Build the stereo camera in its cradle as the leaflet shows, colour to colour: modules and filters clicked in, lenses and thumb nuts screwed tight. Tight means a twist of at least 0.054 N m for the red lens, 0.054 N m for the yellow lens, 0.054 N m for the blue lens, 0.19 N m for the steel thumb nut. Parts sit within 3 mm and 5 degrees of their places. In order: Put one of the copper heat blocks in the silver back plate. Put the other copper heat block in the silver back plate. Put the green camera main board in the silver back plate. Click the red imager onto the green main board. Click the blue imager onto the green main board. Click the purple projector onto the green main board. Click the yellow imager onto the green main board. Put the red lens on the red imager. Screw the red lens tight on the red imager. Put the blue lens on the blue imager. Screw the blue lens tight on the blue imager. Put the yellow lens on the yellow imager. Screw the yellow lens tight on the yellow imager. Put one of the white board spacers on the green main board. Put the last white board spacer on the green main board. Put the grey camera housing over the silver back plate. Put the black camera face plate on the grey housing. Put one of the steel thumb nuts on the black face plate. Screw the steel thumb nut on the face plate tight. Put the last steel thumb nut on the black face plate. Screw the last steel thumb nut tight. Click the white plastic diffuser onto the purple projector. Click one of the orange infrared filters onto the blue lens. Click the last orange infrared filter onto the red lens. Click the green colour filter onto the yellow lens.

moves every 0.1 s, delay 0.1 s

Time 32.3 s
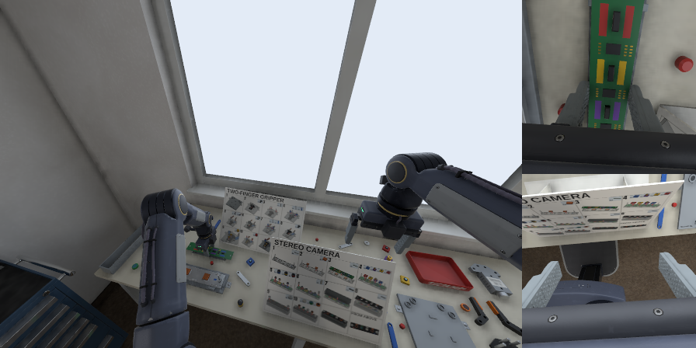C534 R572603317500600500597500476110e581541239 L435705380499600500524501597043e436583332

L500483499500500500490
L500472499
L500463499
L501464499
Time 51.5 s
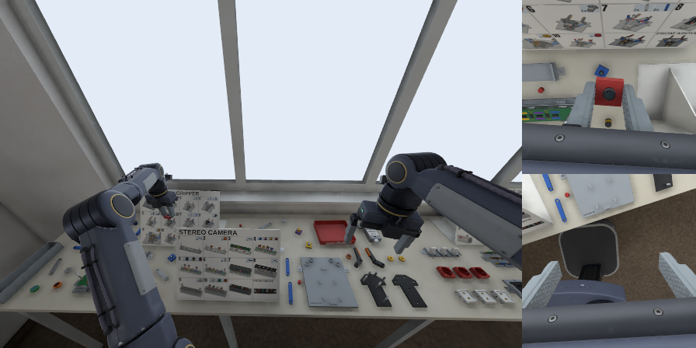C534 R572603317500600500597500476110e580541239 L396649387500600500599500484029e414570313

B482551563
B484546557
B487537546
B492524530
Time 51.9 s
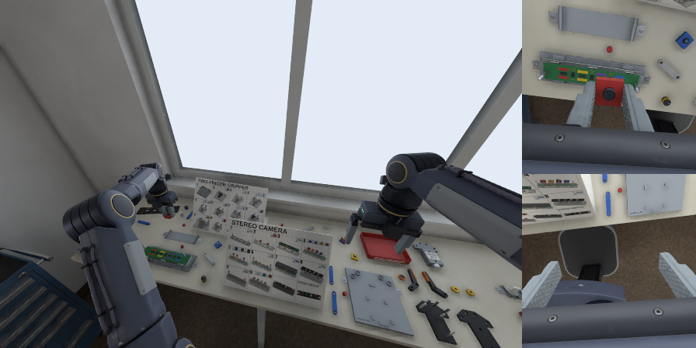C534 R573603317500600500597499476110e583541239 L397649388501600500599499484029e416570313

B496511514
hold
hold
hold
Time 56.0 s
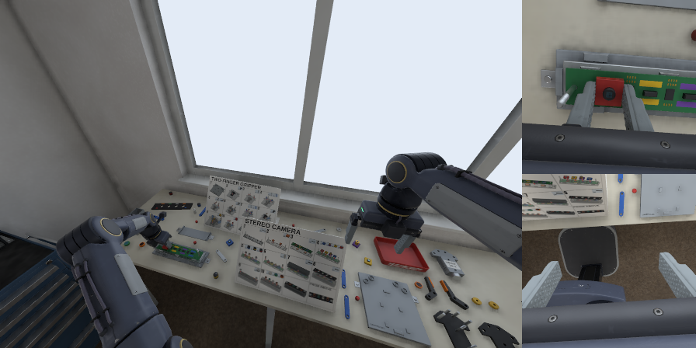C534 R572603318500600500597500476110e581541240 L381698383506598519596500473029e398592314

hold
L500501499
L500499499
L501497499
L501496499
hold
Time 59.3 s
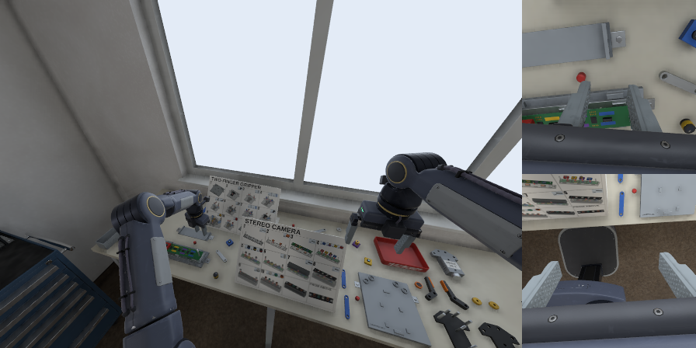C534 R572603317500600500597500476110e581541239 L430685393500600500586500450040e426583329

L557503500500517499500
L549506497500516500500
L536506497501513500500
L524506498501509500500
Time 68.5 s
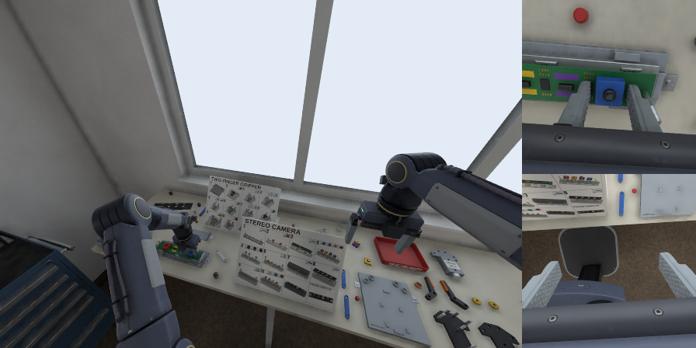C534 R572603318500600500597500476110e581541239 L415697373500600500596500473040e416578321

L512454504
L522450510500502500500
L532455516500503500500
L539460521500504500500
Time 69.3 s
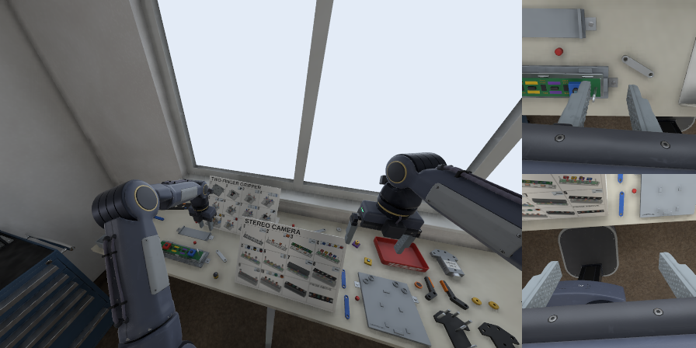C534 R572603318500600500597500476110e581541240 L442662387500600500593500464040e431566319

L543472516500505500500
L536477512500503500500
L525485508500502500500
L515492504
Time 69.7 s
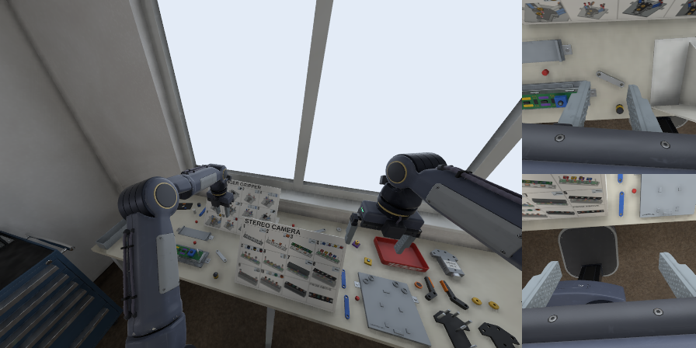C534 R572603317500600500597500476110e581541239 L459651394500600500591500458040e439567322

L505497501
hold
hold
B501497498
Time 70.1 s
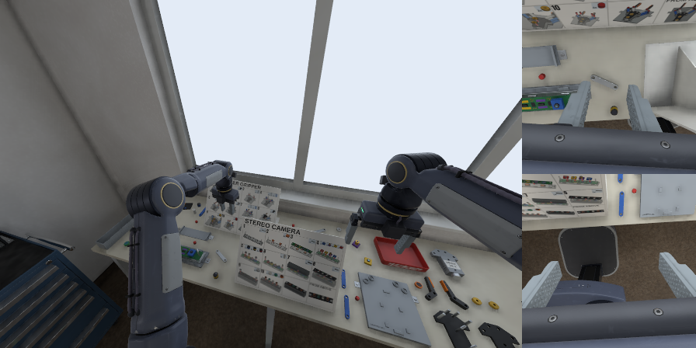C534 R572603317500600500597500476110e581541239 L461650395500600500590500457040e440567323

B503486492
B506472483
B508459475
B510451470
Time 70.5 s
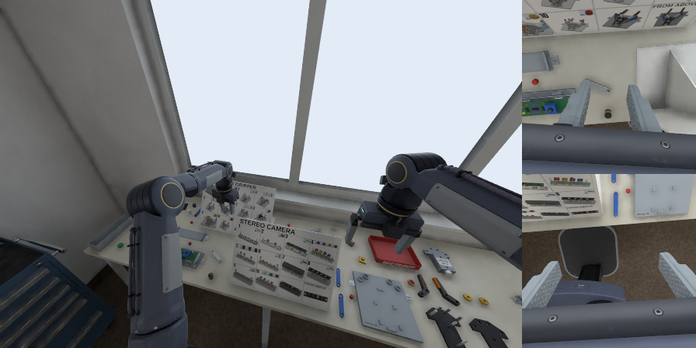C534 R573603317500600500597500476110e585541238 L462650395500600500590500457040e445567323

B511445466
B511445466
B511449469
B509457474
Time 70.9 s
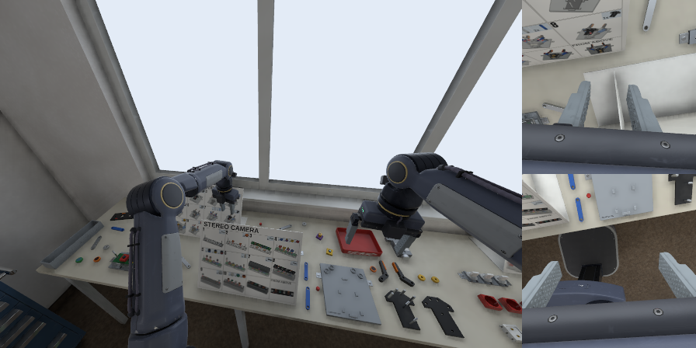C534 R572604317500600500597500476110e583541238 L461650395500600500590500457040e443567323

B506469481
B504482489
L496500499500500499500 B503491494
B505487491
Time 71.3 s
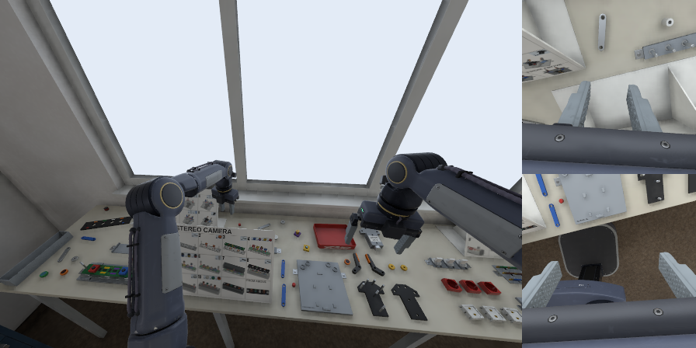C534 R572603317500600500597500476110e580541240 L460650395499600500590501457040e439567323

B511475483
L507498499 B516462475
B520452469
B521448467
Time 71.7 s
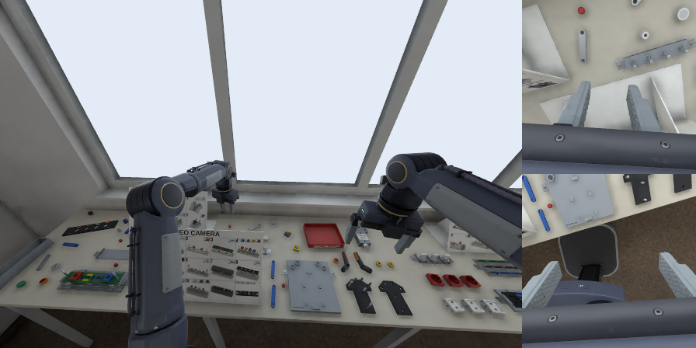C534 R573603318500600500597500476110e585541239 L462650395500600500590499457040e446567324

B521448467
B519452469
B516460474
B513470480
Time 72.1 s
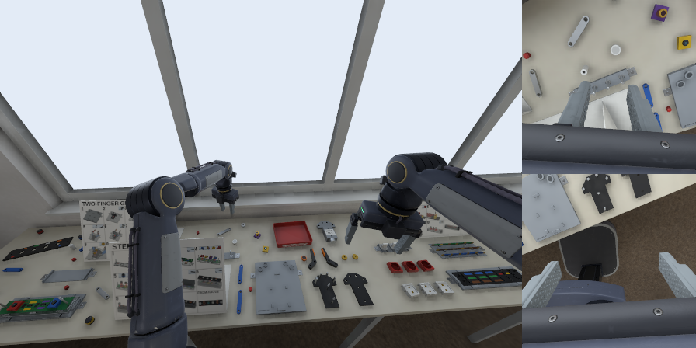C534 R572604317500600500597500476110e582541239 L461650395500600500590500457040e442567323

B507484489
hold
hold
hold
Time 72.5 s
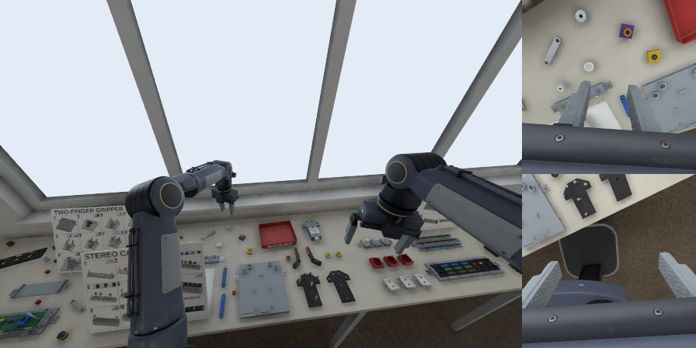C534 R572603317500600500597500476110e580541239 L460650395500600500590500457040e439567322

hold
hold
hold
hold
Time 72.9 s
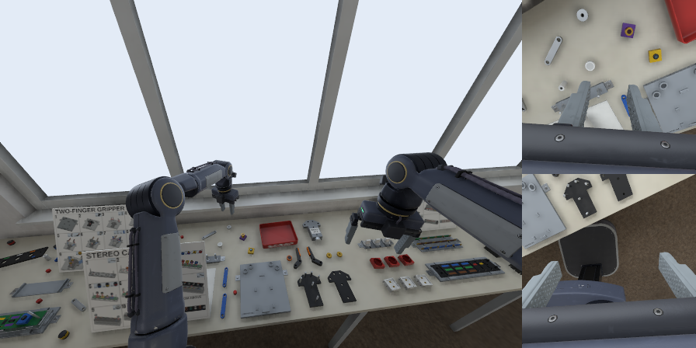C534 R572603317500600500597500476110e581541239 L461650395500600500590500457040e440567323

L504507501
L509518504500501500500
L513532507
L515541509500502500500
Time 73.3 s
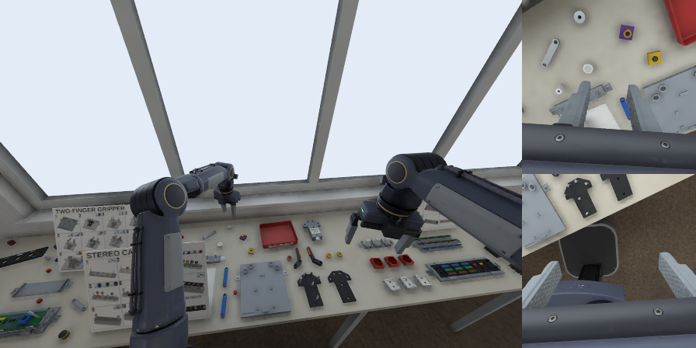C534 R572603317500600500597500476110e581541240 L464656396500600500590500456040e442572327

L517547509
L516546509501502500500
L514542508
L512536506501501500500
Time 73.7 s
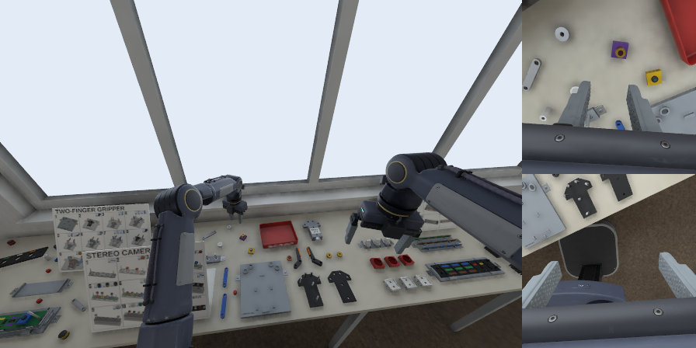C534 R572603317500600500597500476110e581541239 L471676400500600499589500454040e448584335

L508526504
L504516502
L502508500
hold
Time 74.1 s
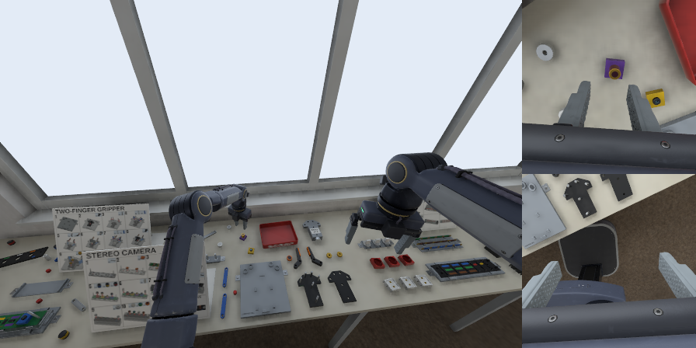C534 R572603317500600500597500476110e581541239 L474687402500600500589500454040e450590338

hold
hold
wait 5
L502508498500501500500
L503517496
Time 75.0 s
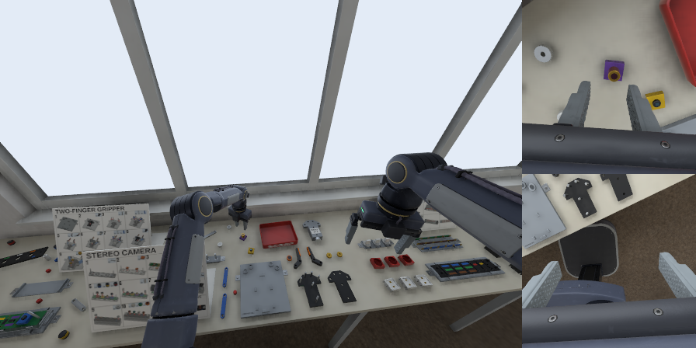C534 R572603317500600500597500476110e581541239 L474687402500600500589500453040e450591338

L503525495500501500500
L503528496500502500500
L502527497
L500525498
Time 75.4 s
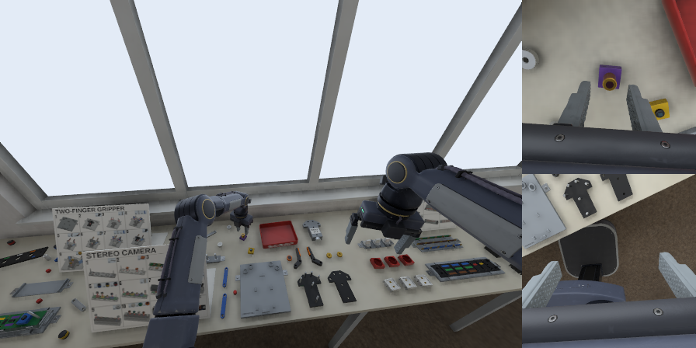C534 R572603317500600500597500476110e581541239 L476699401500600499587500451040e452597340

L500518499
L500513499
L500507499
hold
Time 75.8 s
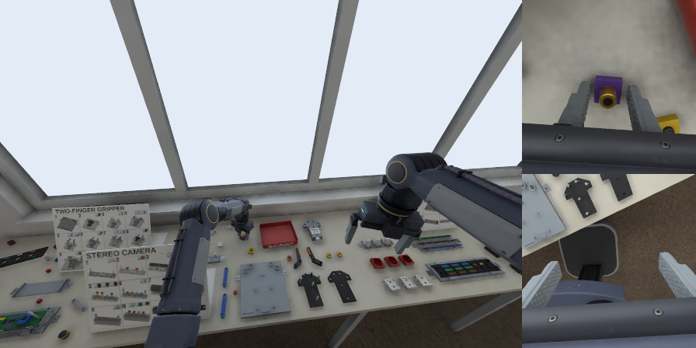C534 R572603317500600500597500476110e581541239 L476706401500600499587500451040e453602341

hold
hold
L500499499500500500460
hold
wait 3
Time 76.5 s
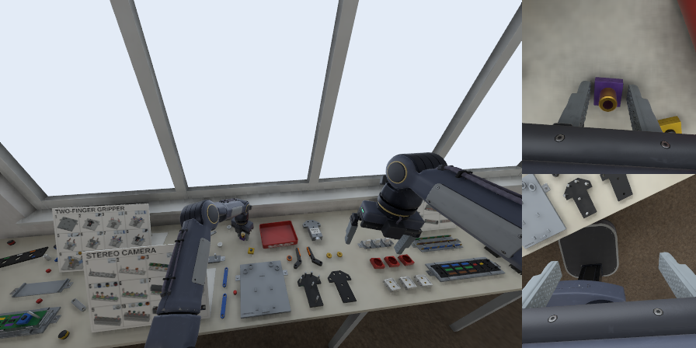C534 R572603317500600500597500476110e581541239 L476707401500600500587500451033e453602341

hold
L500497499
L499488499
L500477499
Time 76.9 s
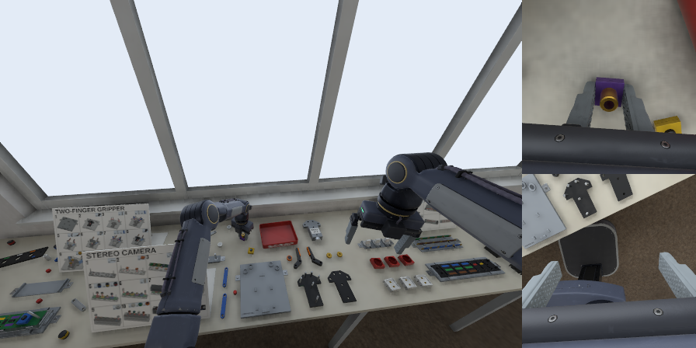C534 R572603317500600500597500476110e581541239 L476706400500600499587500451029e452600341

L500466499
L500461499
L500468499
L500478499
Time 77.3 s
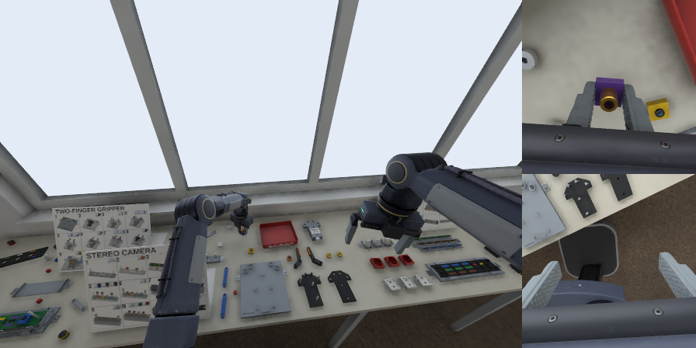C534 R572603317500600500597500476110e581541239 L476692401500600500587500451029e451591338

L500489499
hold
hold
hold
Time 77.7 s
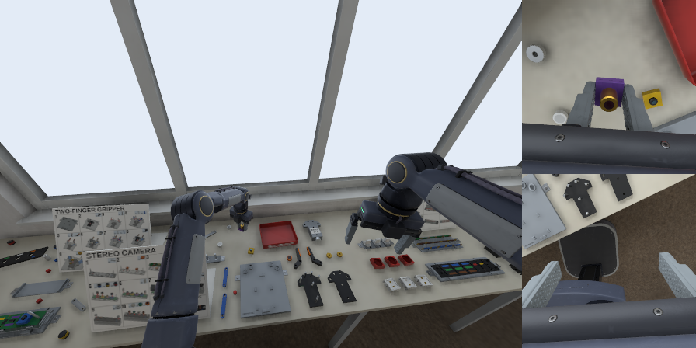C534 R572603317500600500597500476110e581541239 L476688401500600499587500451029e451589337

L499491499
L498485500
L498490502
L498501503
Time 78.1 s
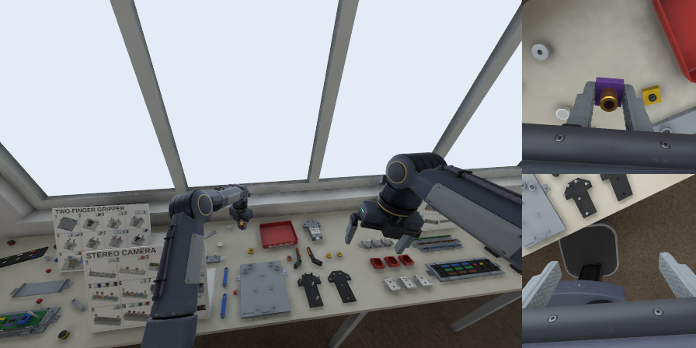C534 R572603317500600500597500476110e581541239 L475684401500600500587500451029e451588337

L500508500
L502510496
L502506495
L501502497
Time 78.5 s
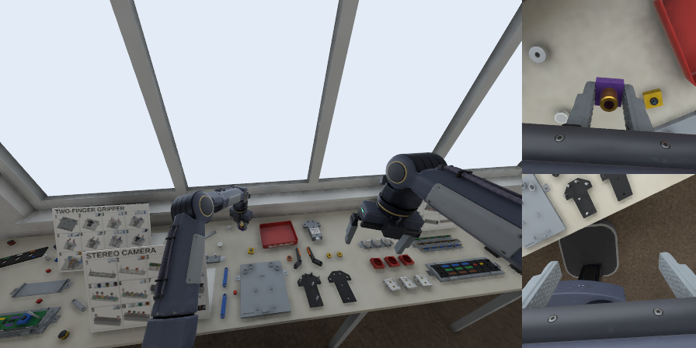C534 R572603317500600500597500476110e581541239 L476688401500600499587500451029e451589337

hold
hold
B499504502
B497515510
B494529521
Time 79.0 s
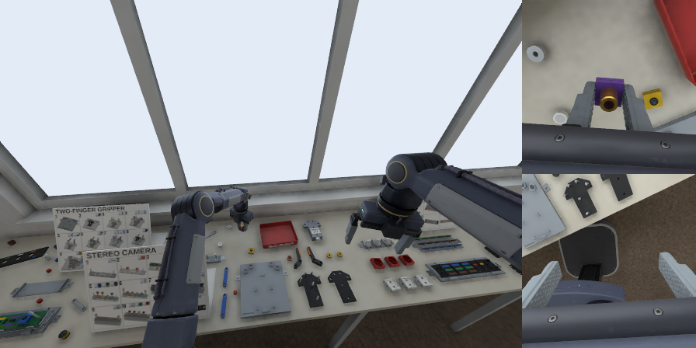C534 R572604317500600500597500476110e578541240 L475688401500600500587500451029e448589337

B492542530
B490550534
B489554537
B489549534
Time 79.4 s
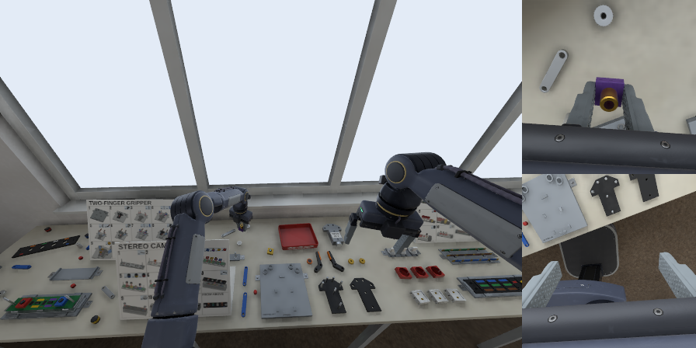C534 R572603317500600500597500476110e577541240 L475688401500600499587500451029e446589337

B491540528
B494528520
B498514511
hold
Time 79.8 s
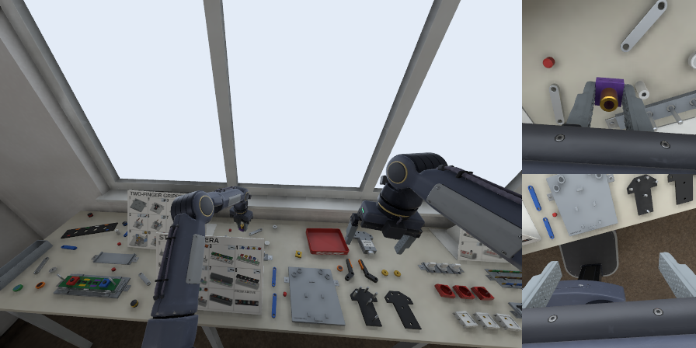C534 R573603317500600500597500476110e582541239 L477688401501600500587499451029e452589338

hold
hold
hold
hold
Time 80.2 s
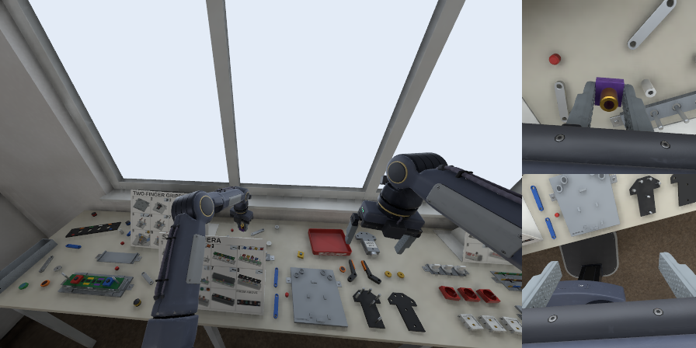C534 R572603317500600500597500476110e581541239 L476688401500600500587500451029e451589337

hold
hold
L494489496
L485479492500499500500
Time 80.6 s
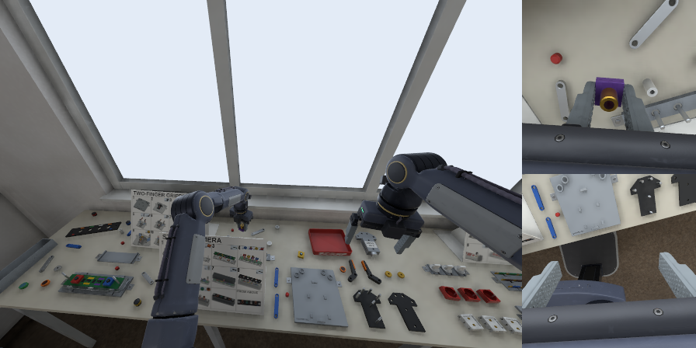C534 R572603317500600500597500476110e581541239 L475688400500600499587500451029e450588337

L471472487500498500500
L459471483500497500500
L452474483500497500500
L449477484499497500500
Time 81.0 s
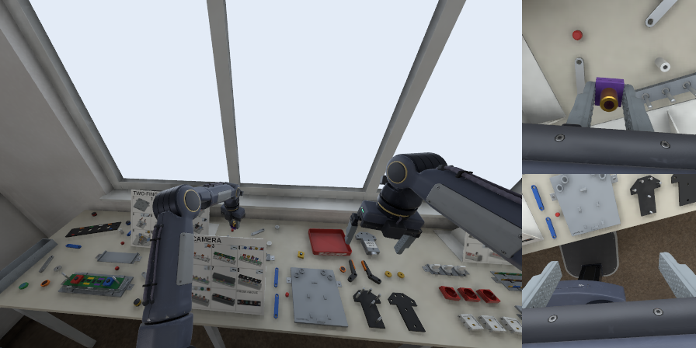C534 R572603317500600500597500476110e581541239 L462676395500600500589500454029e440576329

L447481484499497500500
L447484485500497500500
L445486485500496500500
L445489486500496500500
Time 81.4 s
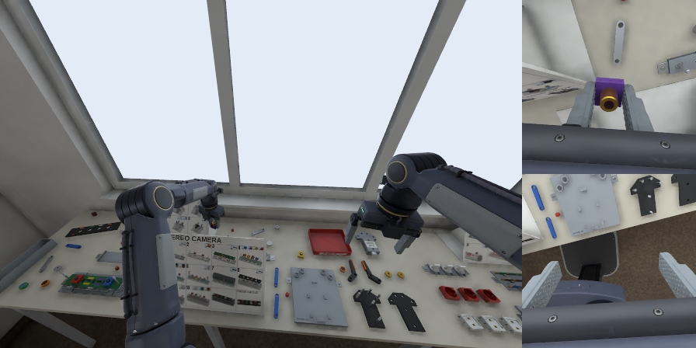C534 R572603317500600500597500476110e581541239 L438668389501600500591500458029e428569321

L443491486500497501500
L445493486500497501500
L445495486500496500500
L444496485500496500500
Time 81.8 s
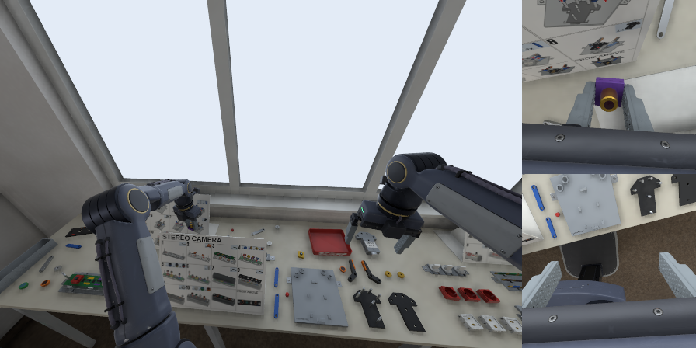C534 R572603318500600500597500476110e581541240 L414665384500600500593500463029e419568314

L445498485500496500500
L444500484500496501500
L445502483500496501500
L446504482500496500500
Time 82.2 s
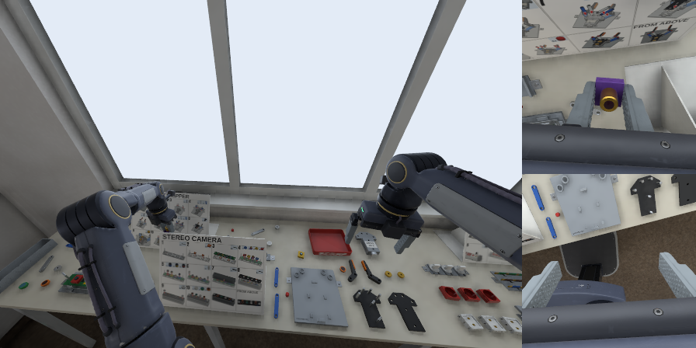C534 R572603318500600500597500476110e581541240 L389665377500600500595500469029e411571311

L446506481500495500500
L447507480500495501500
L449508478500495501500
L449509476500495500500
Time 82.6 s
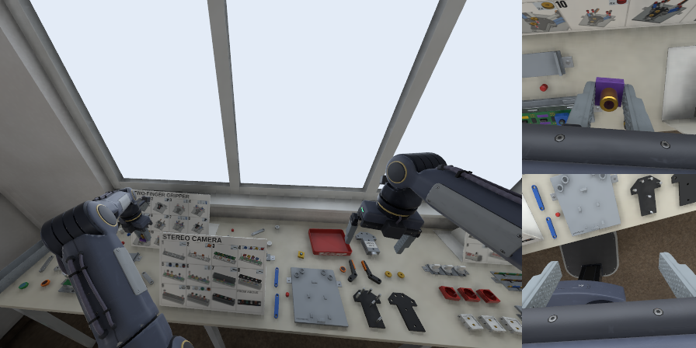C534 R572603318500600500597500476110e581541240 L365668369500600499597500476029e402578309

L450511473501495500500
L452513471501495501500
L456514469500495501500
L457515466500495500500
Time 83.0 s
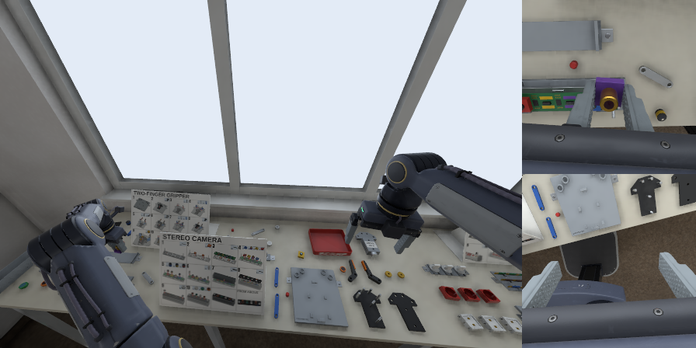C534 R573603318500600500597500476110e581541240 L343674358500600500599500483029e393587305

L463515467500495500500
L471515469500495501500
L481512476500497501500
L489508483500498500500
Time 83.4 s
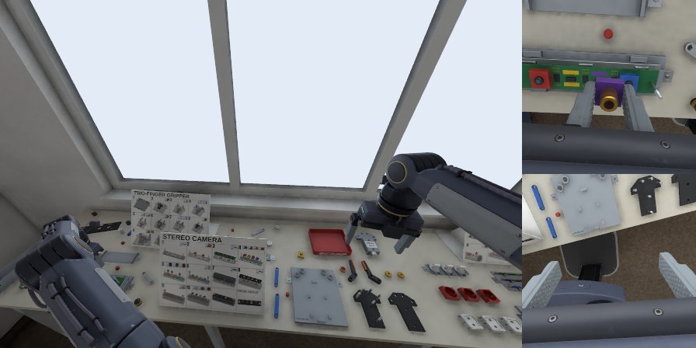C534 R573603318500600500597500476110e582541240 L328681345500600499600500491029e386595300

L496504492
L500501497
hold
hold
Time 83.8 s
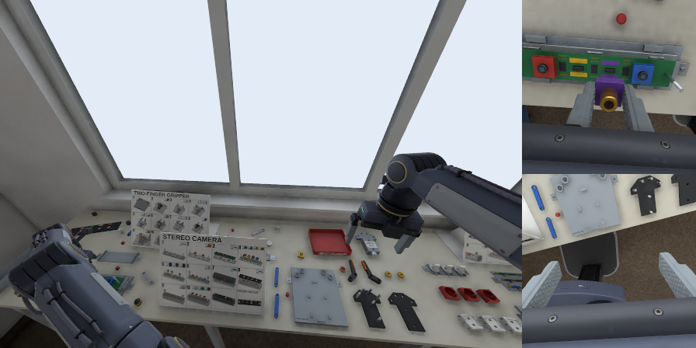C534 R573603318500600500597500476110e581541240 L326683342501600499600499492029e386596300

hold
L501510499
L502521499
L502529499500499500500
L501528499
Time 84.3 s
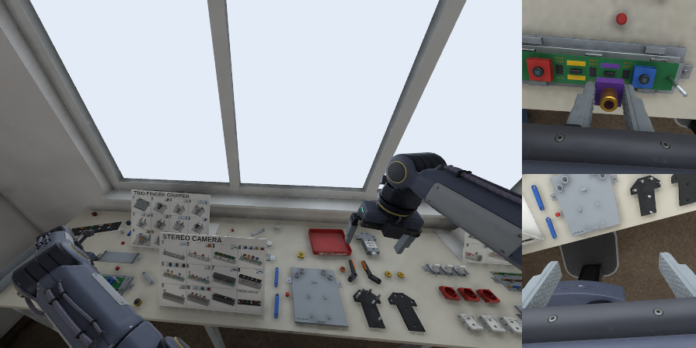C534 R573603318500600500597500476110e581541240 L327689342501600499600499492029e385601301

L501521498
L501512498
L501508499
L501506499
